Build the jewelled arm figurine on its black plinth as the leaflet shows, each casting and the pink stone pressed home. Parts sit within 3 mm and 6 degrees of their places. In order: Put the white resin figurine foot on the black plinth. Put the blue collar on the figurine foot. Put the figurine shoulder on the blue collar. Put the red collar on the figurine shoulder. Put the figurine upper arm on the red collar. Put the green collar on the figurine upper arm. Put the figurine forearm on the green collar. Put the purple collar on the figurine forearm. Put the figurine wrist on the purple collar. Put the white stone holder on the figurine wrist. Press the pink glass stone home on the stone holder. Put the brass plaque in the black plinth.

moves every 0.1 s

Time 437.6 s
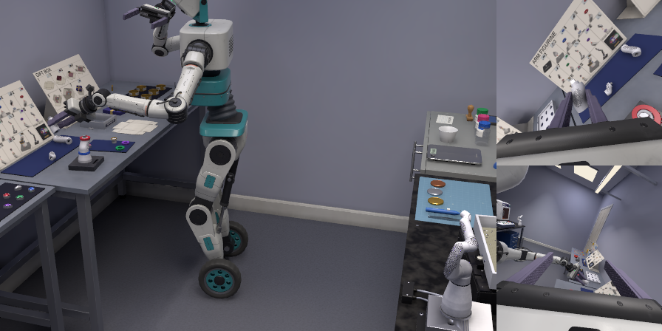C523 R378621936466507406408478532128e383672999 L300712854416551520550557566032e430686829

B480499524
L497502502
R496501502 L496502503
hold
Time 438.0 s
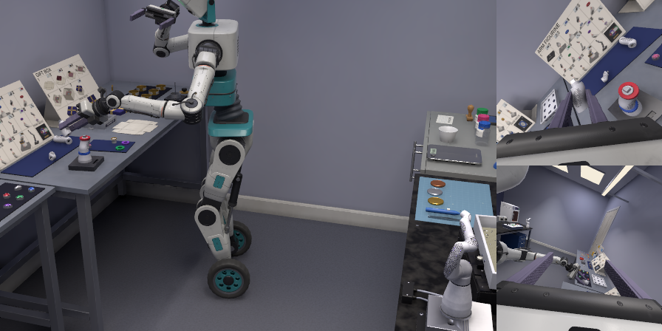C523 R384621933470507405406479528128e385672999 L309712848416551516547556568032e440686828

hold
hold
hold
hold
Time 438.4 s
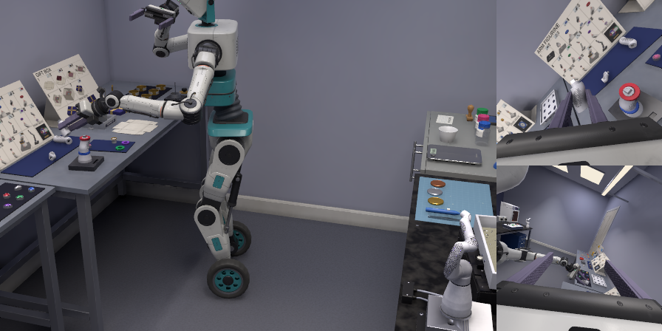C523 R383621933470507405406479528128e385672999 L309712848416551516547556568032e440686828

hold
L502499501501500502500
L503497503502499504500
L505496506504499508500
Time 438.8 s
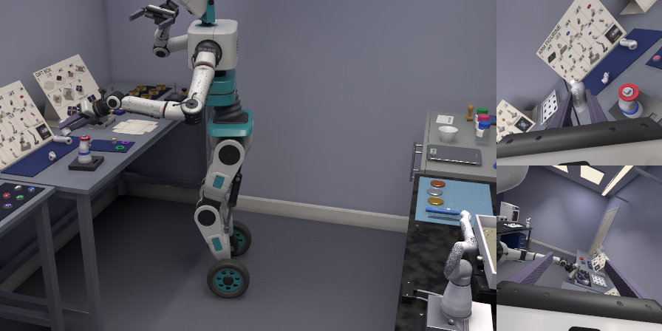C523 R384621933470507405406479528128e385672999 L310712848414548517545557569032e442687828

L507494509506498511500
L509494512507497514500
L510493515508497516500
L510493516508496517500
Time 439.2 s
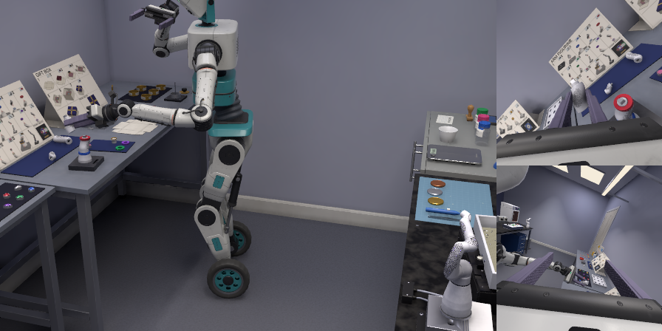C523 R384621933470507405406479528128e385672999 L313709853406529517531557576032e451696833

L510493517508496517500
L510495518508496517500
L510497518508496517500
L511500518507495518500
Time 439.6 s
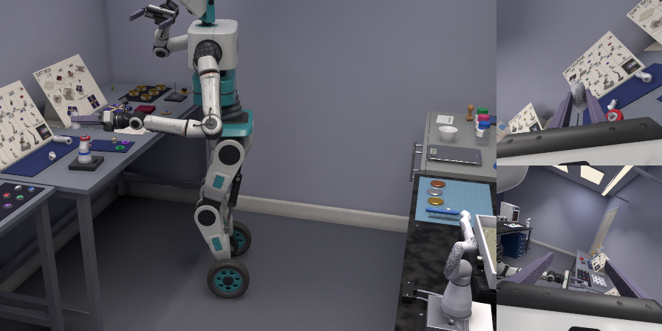C523 R384621933470507405406479528128e385672999 L318707861401502513512553584032e460710848

L511503516506495518500
L511507514505496515500
L510511511505497513500
L507514508503498509500
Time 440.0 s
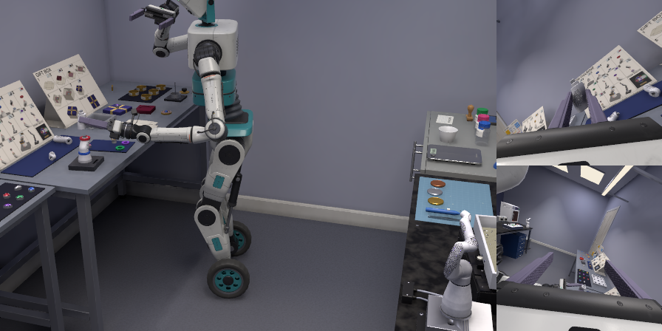C523 R384621933470507405406479528128e385672999 L323710867403477505494547588032e462716856

L504514505501499506500
L502511502501500503500
L501507500
hold
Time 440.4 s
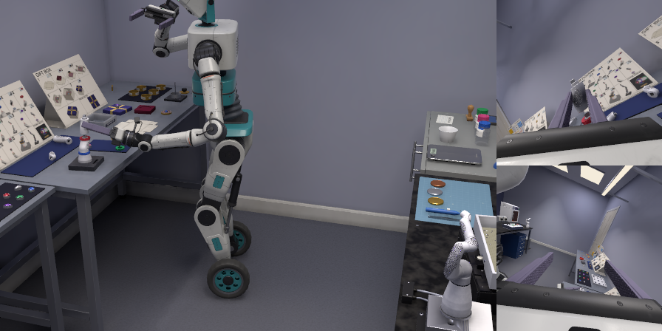C523 R384621933470507405406479528128e385672999 L324715868404472504490545589032e461716857

L500501500
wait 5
L499500500
hold
hold
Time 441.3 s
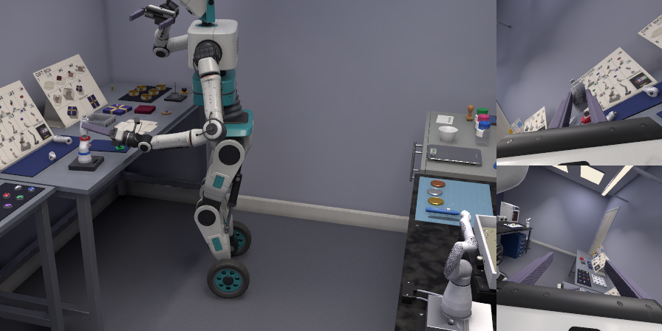C523 R384621933470507405406479528128e385672999 L324715868404472504490545589032e461716857

hold
L500501501499499500500
L500503501
L500506500
L500509500499500500500
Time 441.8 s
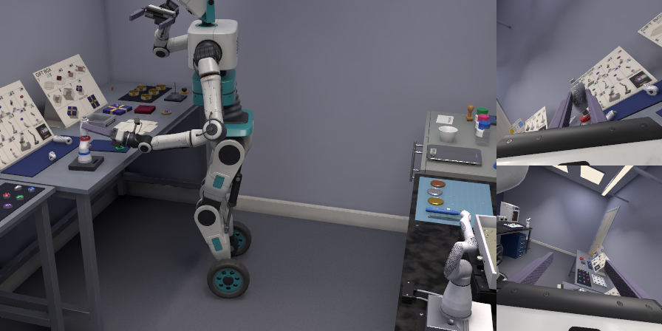C523 R384621933470507405406479528128e385672999 L324716869404472503490546588032e461717857

L500508500
L499507500
L499507500
hold
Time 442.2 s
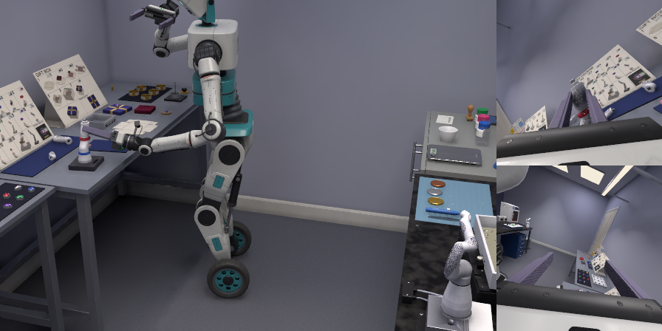C523 R384621933470507405406479528128e385672999 L324719869404472503489547588032e460717857

hold
L499506500500500499500
L499510500501500498500
L499514500501500497500
L499517500501500496500
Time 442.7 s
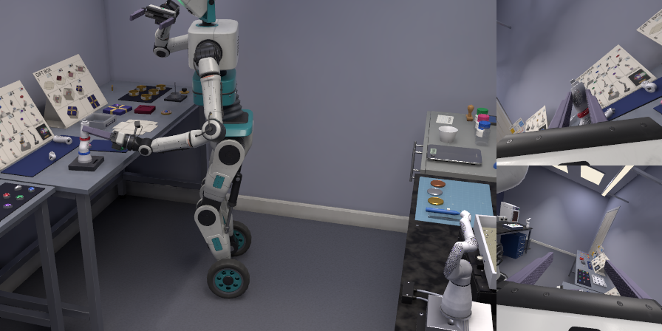C523 R384621933470507405406478528128e385672999 L324719869404471503489547588032e459717858

L499518500
hold
hold
L499509500501500497500
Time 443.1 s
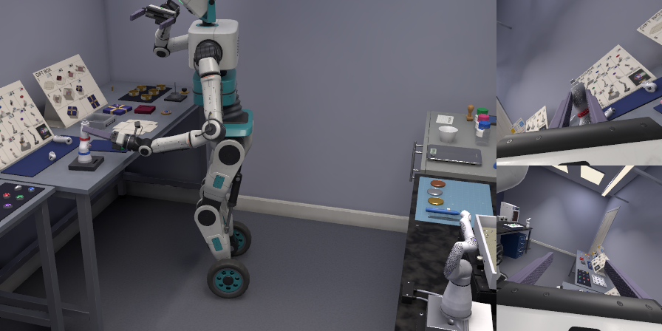C523 R384621933470507405406478528128e385672999 L324719869404471503489547588032e459717858

L499502500500500499500
L499498500
L499496500
hold
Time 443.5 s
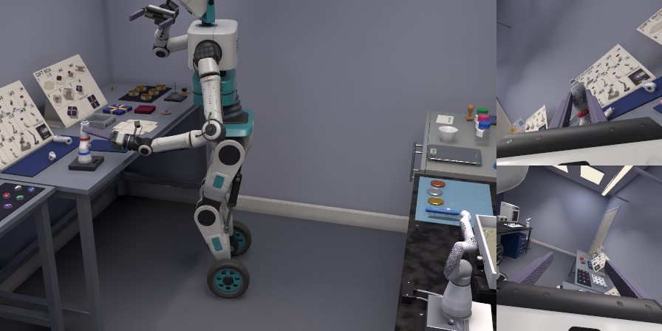C523 R383621933470507405406479528128e385672999 L324719868404472503489547588032e460717858

hold
hold
L500498500500500501510
L500499500
hold
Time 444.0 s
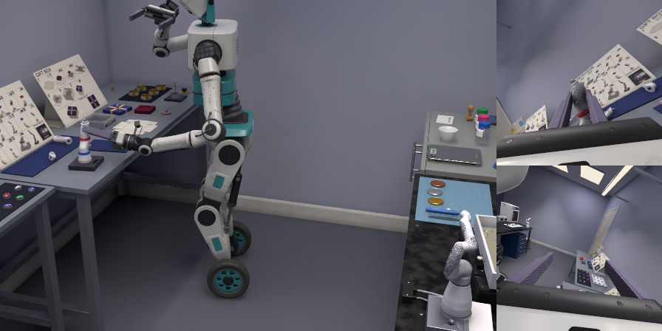C523 R384621933470507405406479528128e385672999 L324718868404471503489546588042e460717858

hold
L500503501
hold
hold
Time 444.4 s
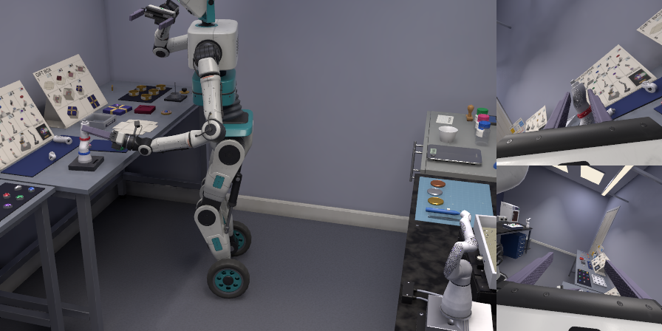C523 R384621933470507405406479528128e385672999 L323719869404471503489547588042e460717858

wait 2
L503502499500500500510
L507503499
L513504500500501499500e512498499
L518505501500502499500
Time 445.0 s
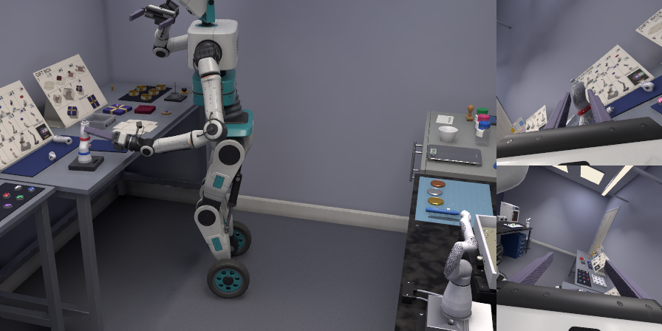C523 R384621933470507405406479528128e385672999 L327720869404472504490547588042e463716857

L521508506501503497500
L521509510502506495500
L519509515503509492500
L516510520504511489500
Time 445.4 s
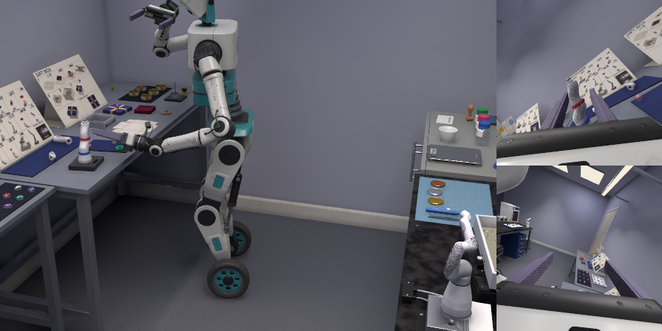C523 R384621933470507405406479528128e385672999 L335724873403480511501544590052e470711852

L513510524504511487500
L510510526504512486500
L507510526504511485500
L506510525504510484500
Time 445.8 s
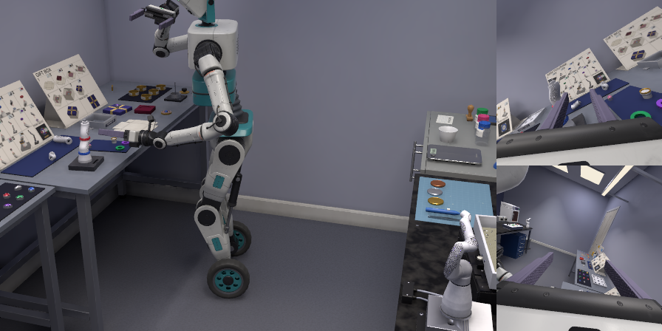C523 R384621933470507405406479528128e385672999 L340728884404499527525536590052e473704844

L505509525503510483500
L504509524502509483500
L503510523502507483500
L504511522502506482500e493507505
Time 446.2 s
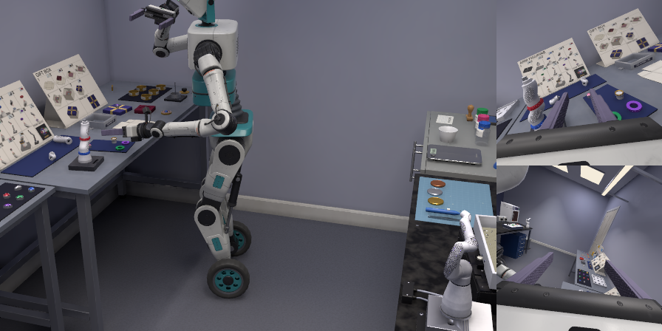C523 R384621933470507405406479528128e385672999 L342732894411522539544522587052e471703843

L504511519501505481500e491509506
L505511516499504481500
L507512514498503481500
L507512510497501481500
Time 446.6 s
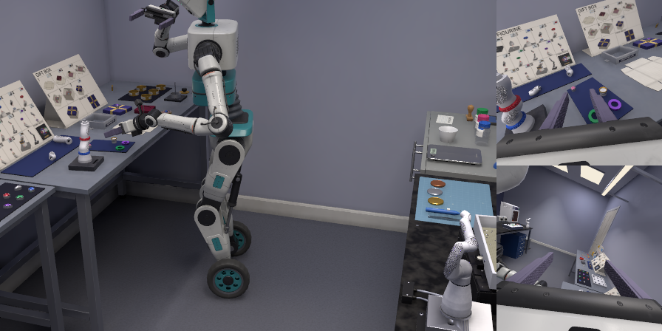C523 R384621933470507405406479528128e385672999 L344737902423546544553508584052e466708846

L508511507497499481500
L510510504496498481500
L511509501494496482500
L511508499493495483500
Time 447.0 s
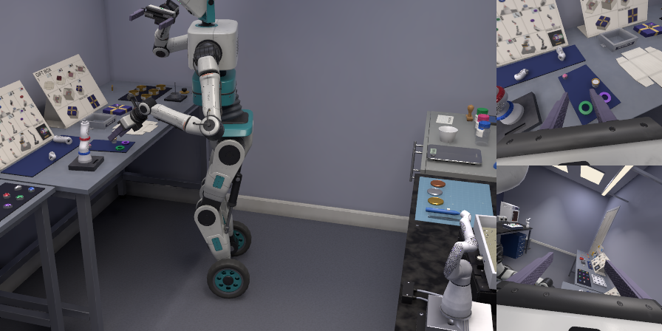C523 R384621933470507405406479528128e385672999 L348742904437568538551499586052e458711848

L512505498493493484500
L513502498492492485500
L513500498492491487500
L512499498493492489500
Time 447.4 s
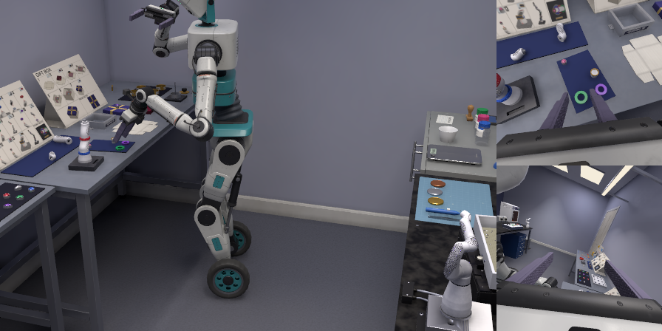C523 R384621933470507405406479528128e385672999 L353743903450583523540498592052e447713851

L510498498495494492500
L506498499497496496500
L503499499499498498500
L501500500
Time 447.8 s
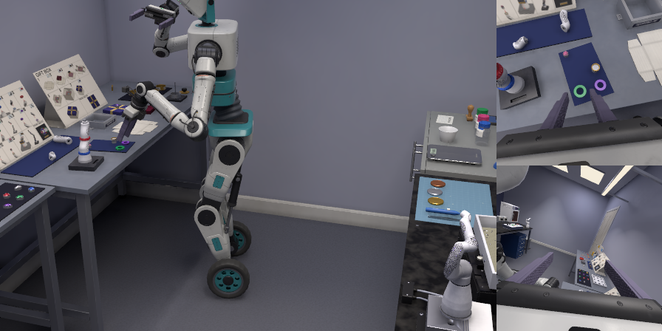C523 R384621933470507405406479528128e385672999 L356742902455588516533500594052e442714853

hold
hold
hold
L498503501
L497507502
